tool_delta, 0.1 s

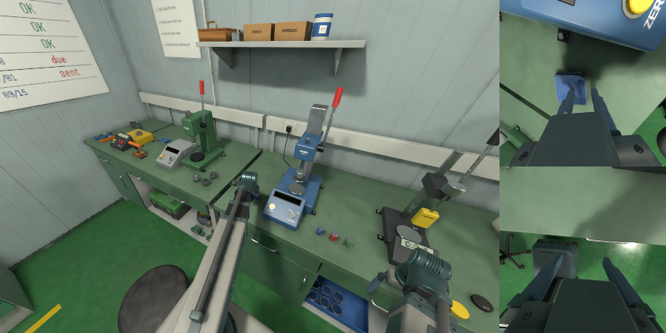R 477 715 204, 0 100 0, 87 0 -49, 80. L 13 694 660, 6 91 41, -12 42 -90, 32. Camera 737, 0 59 81, 100 0 0

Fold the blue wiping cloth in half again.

R500500500500500500500 L499508485510500500500
